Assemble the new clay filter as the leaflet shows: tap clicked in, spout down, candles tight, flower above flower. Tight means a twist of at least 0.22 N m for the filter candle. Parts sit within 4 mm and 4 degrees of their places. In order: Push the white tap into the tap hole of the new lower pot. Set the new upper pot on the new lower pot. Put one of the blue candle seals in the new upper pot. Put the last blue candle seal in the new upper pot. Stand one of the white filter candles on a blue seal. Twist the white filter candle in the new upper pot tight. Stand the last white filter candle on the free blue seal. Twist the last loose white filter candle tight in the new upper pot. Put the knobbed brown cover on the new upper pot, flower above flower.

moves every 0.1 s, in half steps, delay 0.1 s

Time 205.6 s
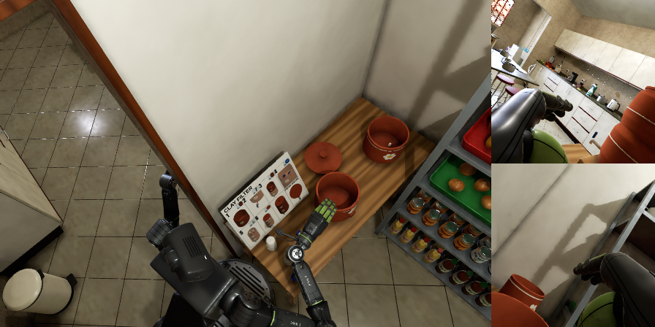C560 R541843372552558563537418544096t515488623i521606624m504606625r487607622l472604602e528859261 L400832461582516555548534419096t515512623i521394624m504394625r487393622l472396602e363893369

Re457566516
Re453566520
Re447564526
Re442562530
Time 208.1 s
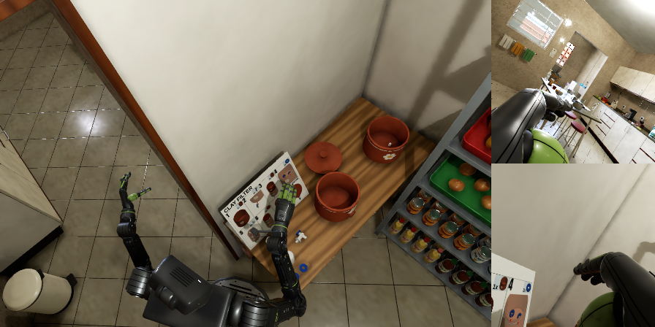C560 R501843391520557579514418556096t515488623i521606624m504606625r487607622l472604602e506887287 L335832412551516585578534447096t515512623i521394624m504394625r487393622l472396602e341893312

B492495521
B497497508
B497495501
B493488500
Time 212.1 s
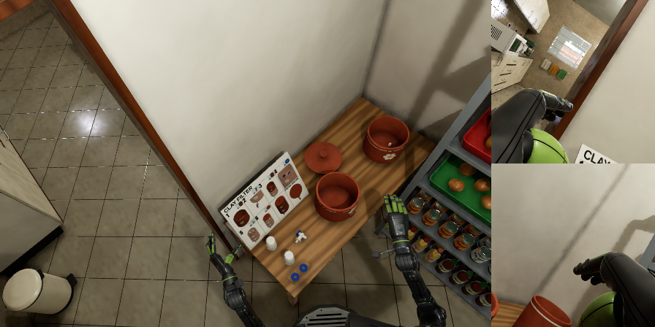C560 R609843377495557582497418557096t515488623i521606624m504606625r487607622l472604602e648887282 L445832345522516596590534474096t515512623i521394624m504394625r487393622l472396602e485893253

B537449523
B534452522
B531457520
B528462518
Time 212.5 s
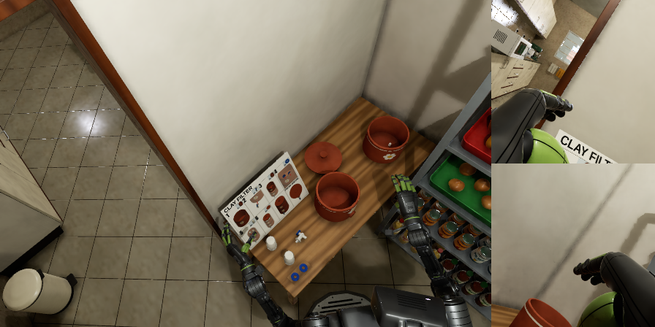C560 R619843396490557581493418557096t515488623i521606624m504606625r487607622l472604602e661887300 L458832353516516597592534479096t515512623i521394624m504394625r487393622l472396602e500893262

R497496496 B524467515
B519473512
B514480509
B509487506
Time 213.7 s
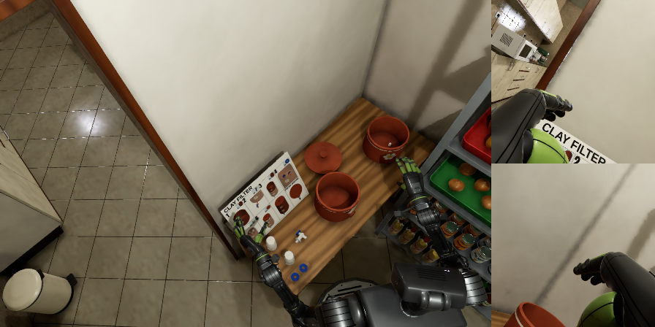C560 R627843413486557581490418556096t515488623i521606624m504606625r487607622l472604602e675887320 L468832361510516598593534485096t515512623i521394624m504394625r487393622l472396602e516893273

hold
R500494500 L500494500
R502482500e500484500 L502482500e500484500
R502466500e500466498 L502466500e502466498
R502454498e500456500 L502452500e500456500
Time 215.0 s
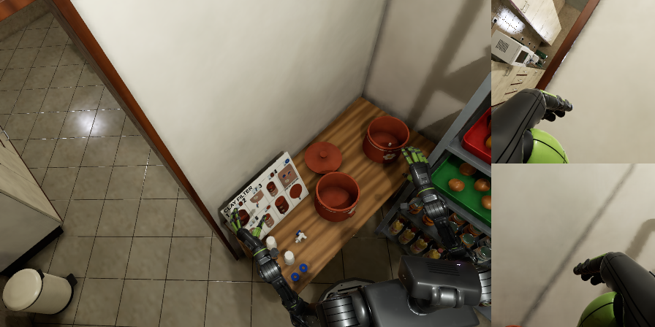C560 R627819413486557581490418556096t515488623i521606624m504606625r487607622l472604602e675865321 L468809361510516598593534485096t515512623i521394624m504394625r487393622l472396602e515871274

R502464500e499462496 L500462498e503460495
R502474498e500468488 L502472498e509466493
Re501484490 Le509482495
R502496498
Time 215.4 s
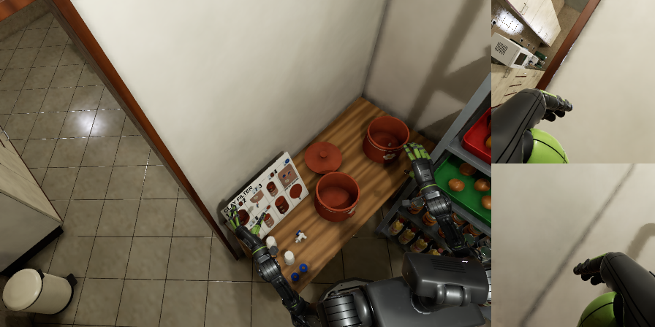C560 R627814413486557581490418557096t515488623i521606624m504606625r487607622l472604602e675858320 L468803361510516598593534485096t515512623i521394624m504394625r487393622l472396602e516864273

hold
hold
hold
L506494499503508506500
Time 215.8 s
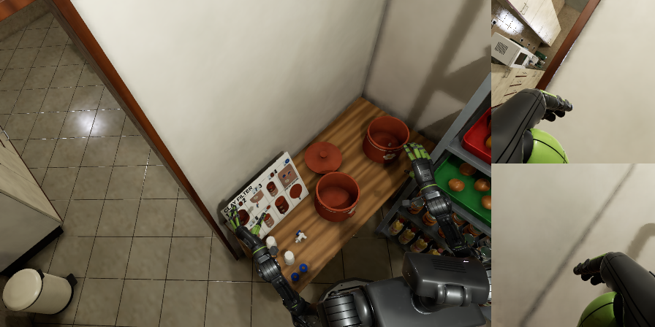C560 R627814413486557581490418557096t515488623i521606624m504606625r487607622l472604602e675858320 L468804361510516598593534485096t515512623i521394624m504394625r487393622l472396602e516864273

L510490501504514514500
L512488498505520519500
L516486498507526523500
L518486499508528525500
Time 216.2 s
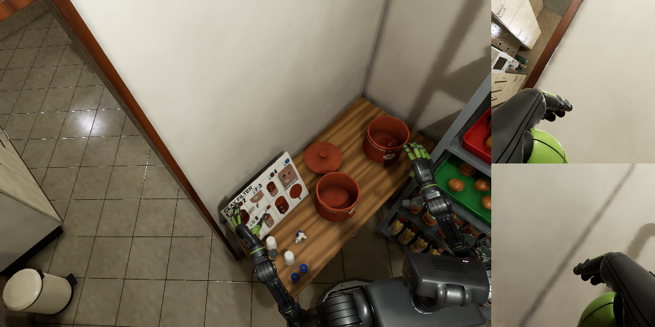C560 R627814413486557581490418556096t515488623i521606624m504606625r487607622l472604602e675858320 L471802362521515597586544475096t515512623i521394624m504394625r487393622l472396602e511862266

L518486501508530525500
L518486501507528523500
L516488502507526521500e443442454
L516488502507526521500e471476498
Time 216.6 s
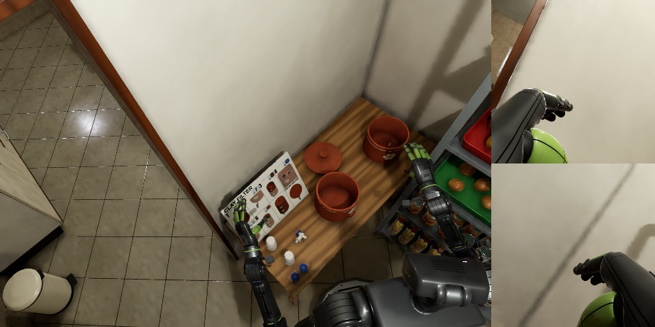C560 R627814413486557581490418556096t515488623i521606624m504606625r487607622l472604602e675858320 L475799362540515590567562460096t515512623i521394624m504394625r487393622l472396602e493848248

L517488504507526523500
L521488503508528525500
L523488503508530525500
L520490501508530525500
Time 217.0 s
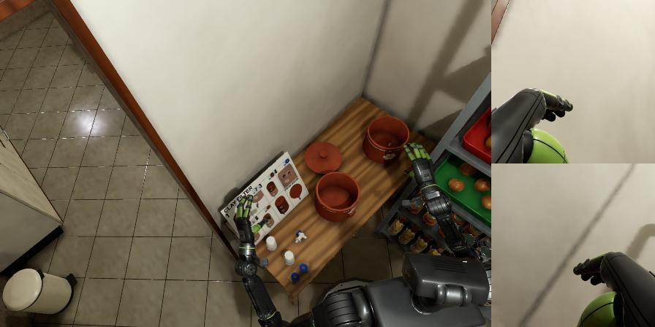C560 R627814413486557581490418557096t515488623i521606624m504606625r487607622l472604602e675858320 L480798363555519581545575452096t515512623i521394624m504394625r487393622l472396602e493850258

L518494501508528525500
L518496501508528525500
L518496501508528525500
L519498503508528525500
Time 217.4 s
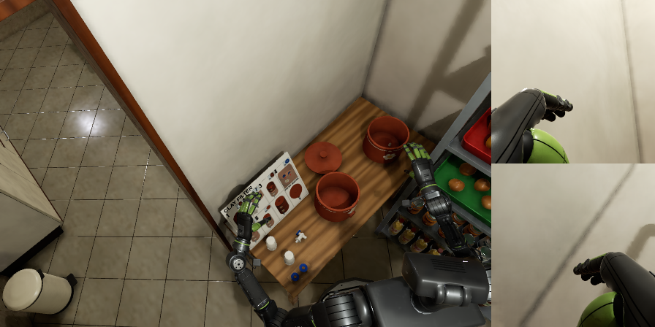C560 R627814413486557581490418556096t515488623i521606624m504606625r487607622l472604602e675858320 L484797363567526569519584450096t515512623i521394624m504394625r487393622l472396602e489849268

L521500503508528525500
L521502503508528525500
L521506503506528525500
L521508503506528525500
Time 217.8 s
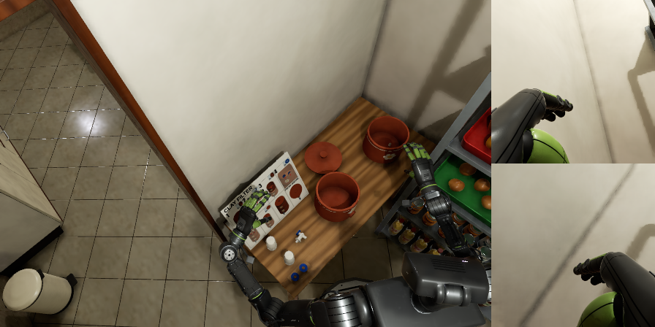C560 R627814413486557581490418556096t515488623i521606624m504606625r487607622l472604602e675858320 L488799363575536555492588454096t515512623i521394624m504394625r487393622l472396602e485844277

L521510503507528523500
L521512503507528523500
L523516503506528525500
L523522503508528525500
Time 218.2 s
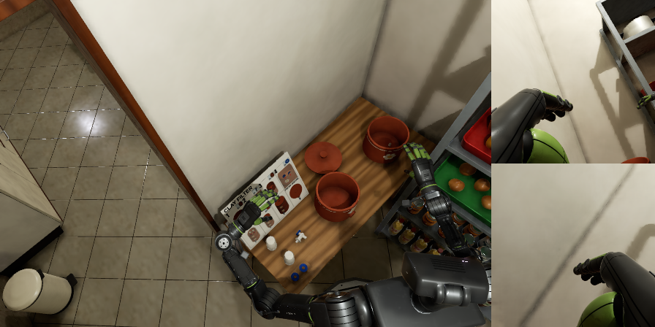C560 R627814413486557581490418556096t515488623i521606624m504606625r487607622l472604602e675858320 L492803364578547541467587463096t515512623i521394624m504394625r487393622l472396602e481839285

L523526505508526525500
L523530505508526525500
L523536503506528525500
L525544502506528525500
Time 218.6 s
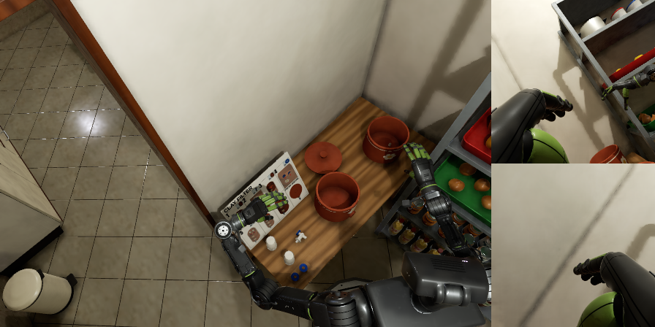C560 R627814413486557581490418556096t515488623i521606624m504606625r487607622l472604602e675858320 L496810364576558530447581476096t515512623i521394624m504394625r487393622l472396602e480836291

L525552504508528525500e500486528
L525560504508528525500e495484519
L525566502508528525500e490480512
L524568500508528525500e489478508
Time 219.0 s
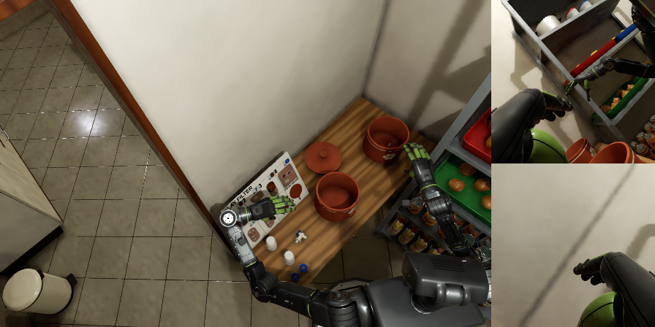C560 R627814413486557581490418557096t515488623i521606624m504606625r487607622l472604602e675858320 L501823365569571518429570494096t515512623i521394624m504394625r487393622l472396602e480833296

L524570500506526525500e492480511
L524572500506526525500e494480513
L525572502508528525500e496480517
L525572502508528525500e497482521
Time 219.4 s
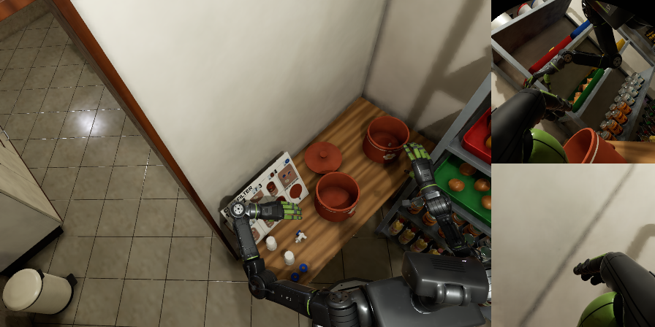C560 R627814413486557581490418556096t515488623i521606624m504606625r487607622l472604602e675858320 L505840365557582508418556513096t515512623i521394624m504394625r487393622l472396602e478828298

L525574502508528525500e501486522
L525574502508528525500e506490523
L524574500508528525500e512498527
L524574500508526525500
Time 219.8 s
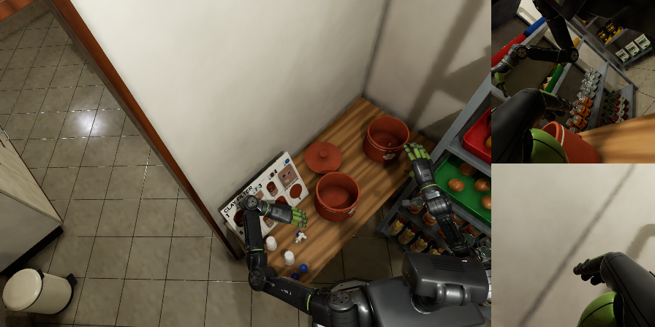C560 R627814413486557581490418556096t515488623i521606624m504606625r487607622l472604602e675858320 L510858366542591503414538535096t515512623i521394624m504394625r487393622l472396602e479825303

L526574500508526525500
L526576500508528525500
L524574500507528523500
L522570501507522519500
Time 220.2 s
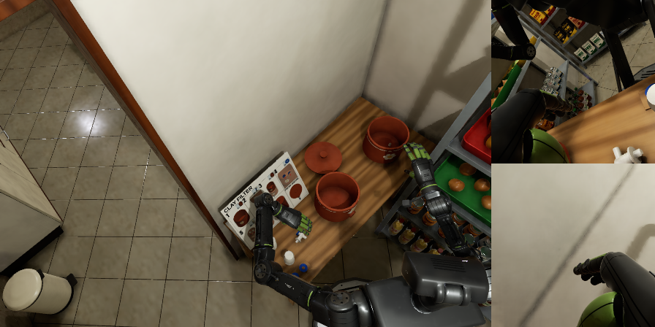C560 R627814413486557581490418556096t515488623i521606624m504606625r487607622l472604602e675858320 L515877366523597501420518557096t515512623i521394624m504394625r487393622l472396602e485829310

L520562499504516516500
L514546498501510510500
L508530499
L504514499502502502500
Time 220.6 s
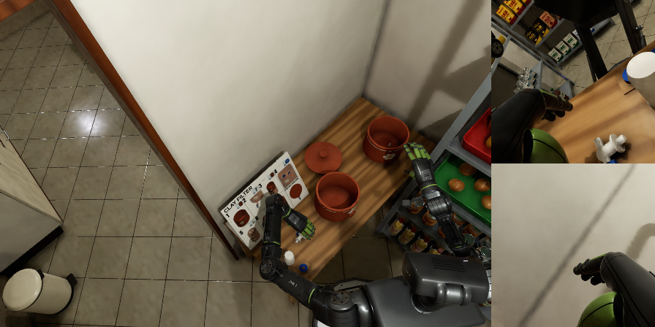C560 R627814413486557581490418556096t515488623i521606624m504606625r487607622l472604602e675858320 L518888366516599501423511563096t515512623i521394624m504394625r487393622l472396602e489832312

L500504498
hold
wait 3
L502496498
L502494498
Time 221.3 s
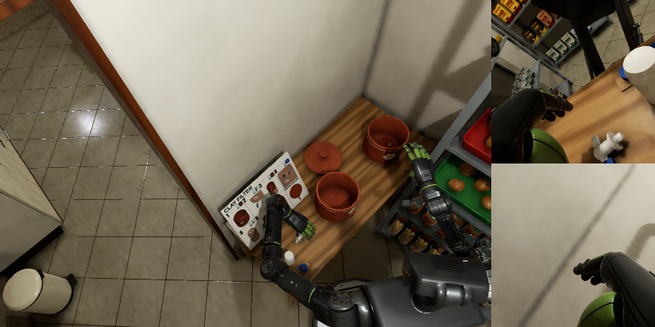C560 R627814413486557581490418556096t515488623i521606624m504606625r487607622l472604602e675858320 L517889366515599502424510564096t515512623i521394624m504394625r487393622l472396602e489832312

hold
hold
L502498498
Li499500500m500504500
Li498500500m500524497r500516501l500505502
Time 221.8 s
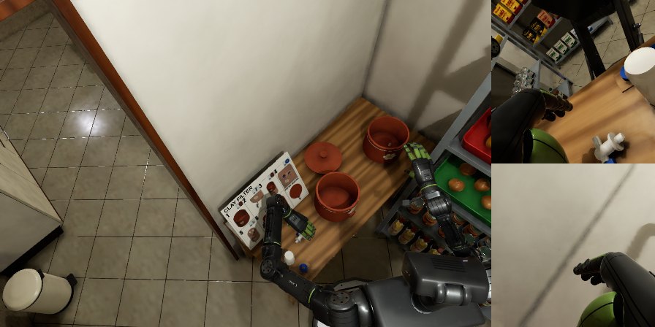C560 R627814413486557581490418556096t515488623i521606624m504606625r487607622l472604602e675858320 L518889366515599502424510564096t515512623i521394624m504394625r487393622l472396602e489832312

Li496500500m501551480r500543492l502529507
Li495500500m502555456r502562465l506558492
Lm502535456r503549448l507559464
Lm501513472r503523457l505534455
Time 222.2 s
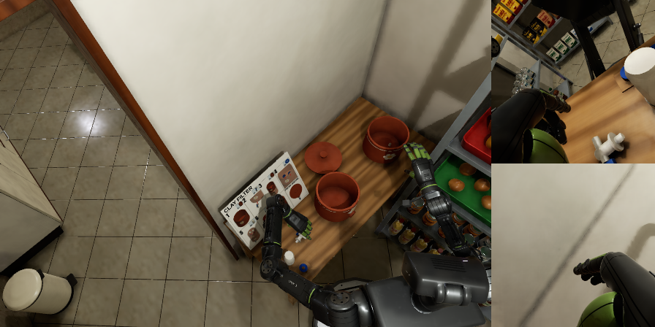C560 R627814413486557581490418556096t515488623i521606624m504606625r487607622l472604602e675858320 L518889366515599502424510564073t515512623i516395624m506454586r489456590l477453595e489832312

Lr501504479l501508465
Lm500501495l500500488
Lt500497501i500503501r500500496l500500495
L502506498t500488501i500512501
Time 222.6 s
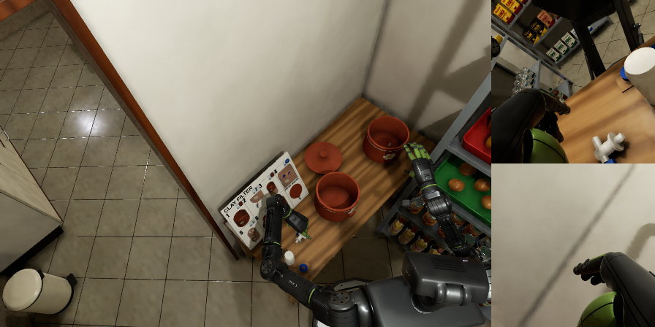C560 R627814413486557581490418556096t515488623i521606624m504606625r487607622l472604602e675858320 L518889366515599502424510564070t515512623i515397625m506456575r490460569l479462562e489832312

L504520497t500489501
L508534499t500487500i500511499
L510544499500500502500t500497500i500501500
L510546499t500485500i500513500m500500498r500499498l501499498
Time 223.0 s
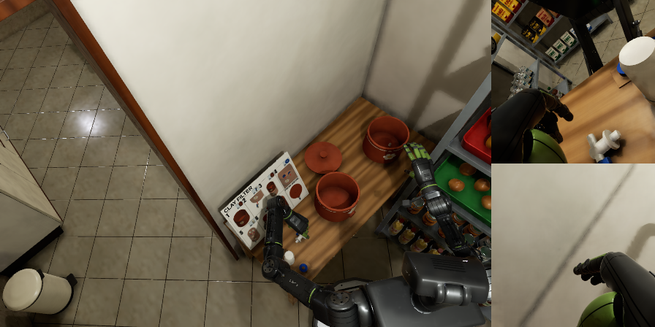C560 R627814413486557581490418556096t515488623i521606624m504606625r487607622l472604602e675858320 L518895366515599502424510564050t515498624i515410625m506456574r490460567l478461560e490834312

L508542499t500497500i500501500m500501500r500500499l501500500
L508534499
L506526499m500500501r500500501
L504518499
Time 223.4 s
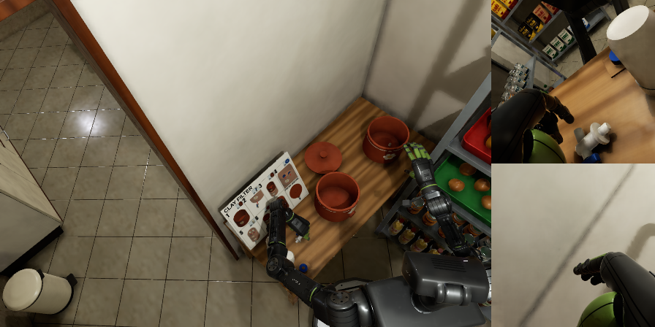C560 R627814413486557581490418557096t515488623i521606624m504606625r487607622l472604602e675858320 L520904366514599502424510564044t515494624i515413625m506457574r490460566l479461560e494837314

L502512498
L502506498
hold
hold
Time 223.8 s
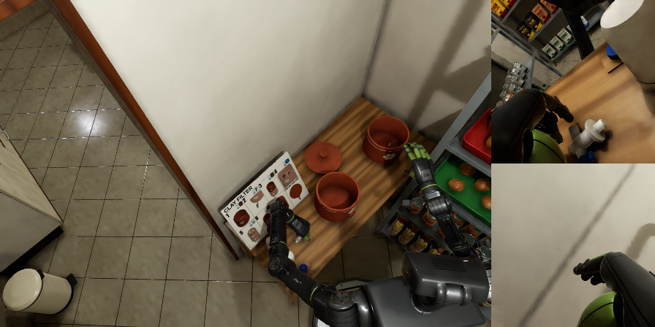C560 R627814413486557581490418556096t515488623i521606624m504606625r487607622l472604602e675858320 L520906366514599502424510564046t515495624i515412625m506456574r490460566l479461560e496838314

Lt500496500i500504500
Lt500495500i500506500
Lt500495500
Lt500496500i500506500
Lt500496500i500505500
Lt500496500i500505500
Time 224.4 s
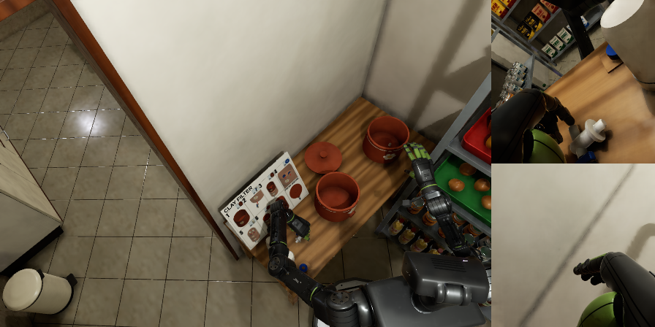C560 R627814413486557581490418556096t515488623i521606624m504606625r487607622l472604602e675858320 L520906366514599502424510564036t515489624i515419625m506456574r490460566l479461560e496838314

Lt500497500i500505500
Lt500496500i500505500
Lt500491499i500509499m500500499r500500499l500500499
Lt501477496i502521495m500500497r500500497l500500498
Lt503465491i504533490l500500497
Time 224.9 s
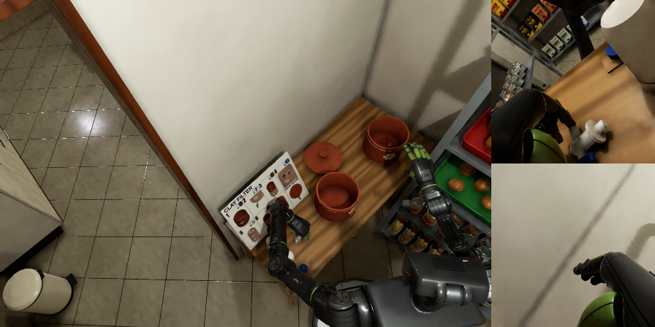C560 R627814413486557581490418556096t515488623i521606624m504606625r487607622l472604602e675858320 L520906366514599502424510564031t515486624i515423625m506456574r490460566l479461560e496838314

L500494498t503465491i504533490m500500497r500500497l501500497
L500488498t503463490i505535489m500500497r500500497
L500476498m500500497l501499497
L502464498m500500497r500500497e483486496
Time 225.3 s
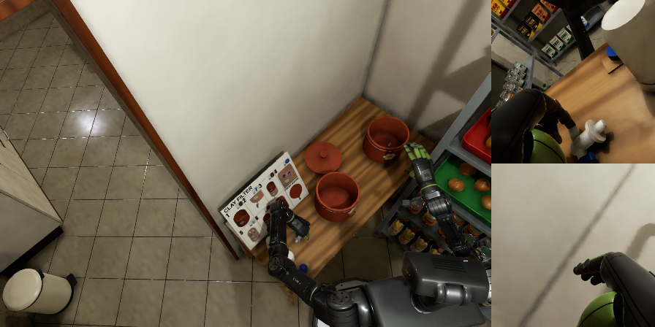C560 R627814413486557581490418556096t515488623i521606624m504606625r487607622l472604602e675858320 L520905366514599502424509564029t515485624i518424625m506456570r491460562l480461556e495837314

L502458498t505463489m500500497l500500498
L500460498t508463489m500500497r499500497l500500498
L500474498
Lt510464489i497535487m500500497r500499498l500499498
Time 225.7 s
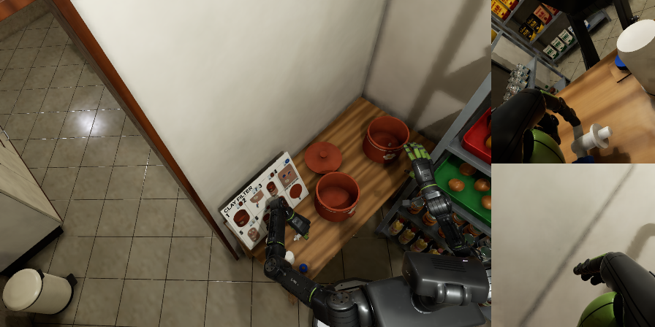C560 R627814413486557581490418556096t515488623i521606624m504606625r487607622l472604602e675858320 L520897366514599502424509564028t512484624i523425626m506456566r490460559l479460553e492835312

hold
Lt509464489m500499498r500499499
R500498498t500503501i500497501m500496500r500497500l500498501 Lt504464489i506534489r499499499l500499499
R484508500494496501500t500511501i500488501m500488500r500488500l500491505 L509496493506504501500
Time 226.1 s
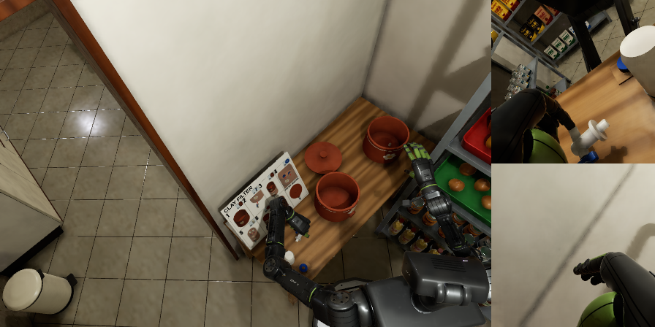C560 R627814413486557581490418557096t515488623i521606624m504606625r487607622l472604602e675858320 L520897366514599502424510564029t520484624i514425625m506456564r491459557l479460552e492835313

R462520506486490504500t500512501m500488500r500488500 L522494487514508500500t499464489r500499499
R439530511479486505500t500513500i500488500m500488500r500488500 L533494479522514501500
R423540515473482506500t500511500i500489500m500488500r500488500l501489503 L541494476528520500500t498464489r500499499
R416544517471480506500t500512500i500488500m500488500r500488500l501489502 L543494473530520500500
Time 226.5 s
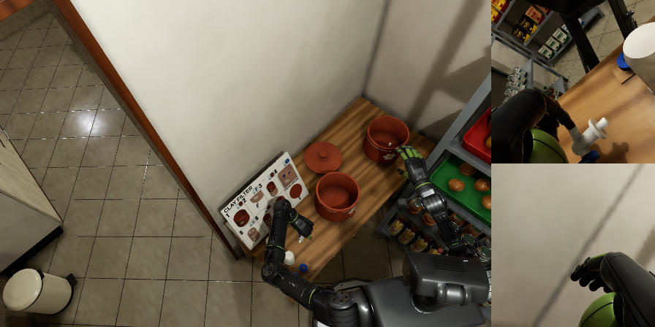C560 R617820415478566572487425565074t515502624i521591625m504592625r488592622l472595607e670857326 L526896364514598514429501571029t521484624i514425625m506455563r490458556l478459551e488836305

R416548519471478506500t500505500i500499500m500499500r500494500l500493501 L545494473530520500500t497464490r499499499l500499500
R418548518471478506500t500515499i500495500m500498500r500496500l500496499 L545494477530522500500
R419548516471480506500t499500500i500499500r500497500l499498500 L545494479530522500500
R418548518471480506500t501512499i500491499m500494499l500498500 L545496479530522500500
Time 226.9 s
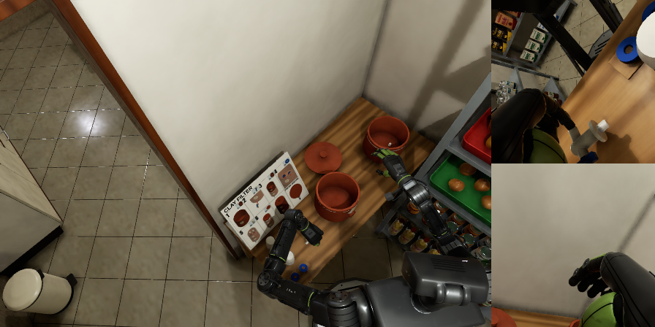C560 R597831419464579550479441578054t515515624i521583626m504586625r488583622l473584609e661855334 L535895359518592534441483579030t517485624i514424625m506455563r489457556l478458551e484838297

R414548519469480507500t500497500i500498500m500498500e464474542 L545496479532522499500
R414548519469480507500t501506500i500497500m500498500e477464550 L544496483532520499500
R416548519471480508500t500495500i500502500m500499500e484456555 L542496486530520500500
R416550519471480508500m500498500e478452554 L544498485530522500500
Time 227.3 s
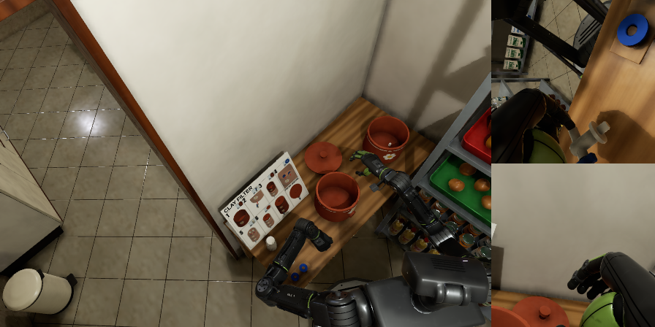C560 R577843423454586524469459586048t515518624i521579625m504582625r488581622l473583609e655847345 L545894356525582551454464581030t516485624i514425625m506455563r489457556l478458551e483839292

R418550518471480508500e467450549 L545498487530522500500
R426554517475482508500e453460535 L543498492532522499500
R437558513479486505500 L544496494532520499500t500463489i506535488
R456554506486492504500 L542498494531520502500
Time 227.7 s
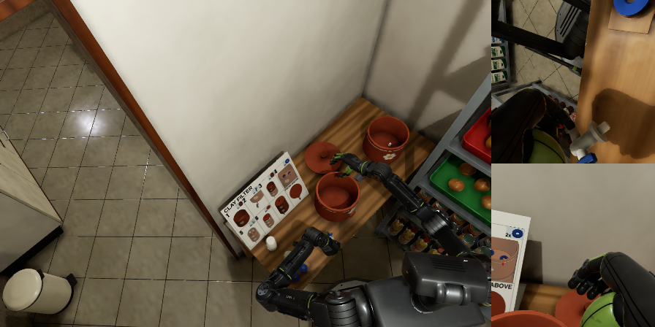C560 R560855426448585499458476587052t515514624i521580625m504580625r488581622l473583609e645839353 L555893355536568564467445577030t516485624i514425625m506455563r489457556l478458551e484841288

R478550501494496503500 L542500496531522502500
R491552497 L544500499530522500500
R495552497 L545498503532520499500
R498544498 L545500505533520501500
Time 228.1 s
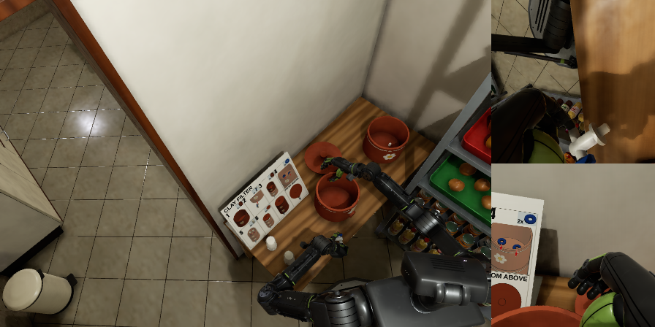C560 R554867426447585493455479587052t515513624i521580625m504580625r488581622l473583609e641840351 L564893355547552572479428566030t513484624i514424625m506455563r489457556l478458551e486844286

R498532498t500504500i500496500m500497500r500496500l500496500 L544502508531520502500
R498518498t500505500i500495500m500495500r500495500l500495500 L544502512530522500500
R502506498r500495500l500495500 L543500516530522500500
Rt500504500i500495500m500495500r500495500l500495500 L543500518531520502500
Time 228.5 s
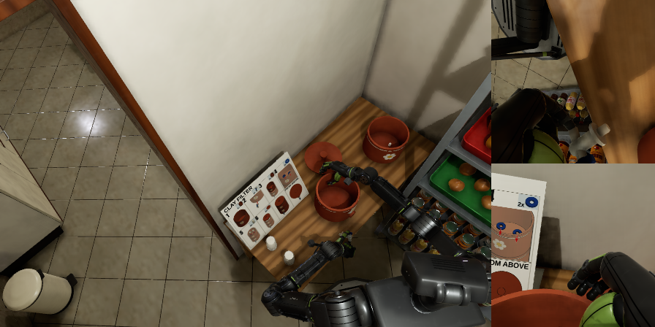C560 R553874426447584493456479587045t515517624i521577625m504577625r488577622l473579609e639840350 L574893357559534573488414549030t513484624i514424625m506455563r489457556l478458551e490847286

Rt500504500i500495500m500495500r500495500l500495500 L543502518533520501500e512504525
Rm500495500r500495500l500495500 L545504518532522499500e504494538
Rt500503500i500496500m500495500r500495500l500495500 L543502520530522500500e505490544
Rt500503500i500496500m500495500r500495500l500495500 L543502520531520502500e509488547
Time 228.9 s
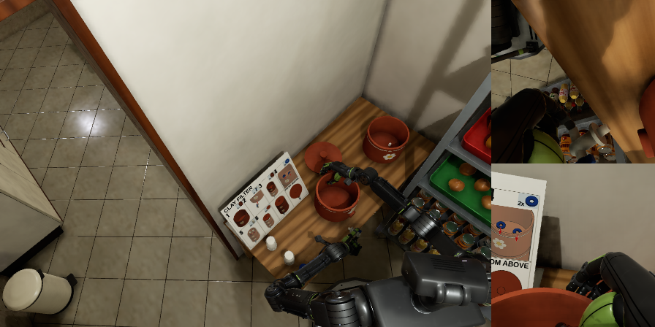C560 R553874426447584493456479587035t515521624i521571625m504571625r488571622l472573609e639841350 L585893361570517569494404529030t513484624i514424625m506455563r489457556l478458551e492847293

Rt500503500i500496500m500495500r500495500l500495500 L542502522531520502500e511488549
Rt500504500i500496500m500495500r500495500l500495500 L532508526528520500500t504464489e513488547
Rt499504500i500496500m500495500r500495500l500495500 L521514529524518500500e513488545
Rt499504500i500496500m500495500r500495500l500495500 L504514530516512502500e506482542
